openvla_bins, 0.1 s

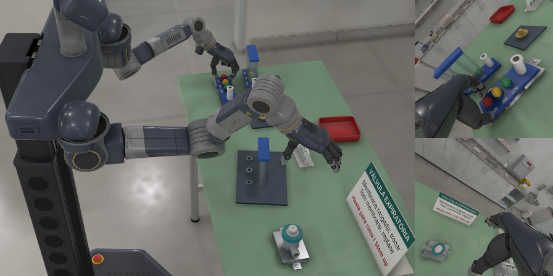R 240 54 1415, 1 75 66, 100 1 -2, 96, tips 15 -12 123, 21 106 124, 4 106 125, -13 107 122, -28 104 102. L 62 -241 2303, 0 75 67, -100 -3 4, 40, tips 15 -19 124, 24 -75 126, 6 -75 125, -10 -41 61, -21 -39 56. Base. Camera 2204, 0 -75 -66

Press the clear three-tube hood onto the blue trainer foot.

128 128 128 128 128 128 255 128 128 128 128 128 128 128 128 128 128 128 128 128 128 128 128 124 124 128 128 128 108 128 128 128 128 128 128 128 128 128 128 128 128 128 128 128 128 128 128
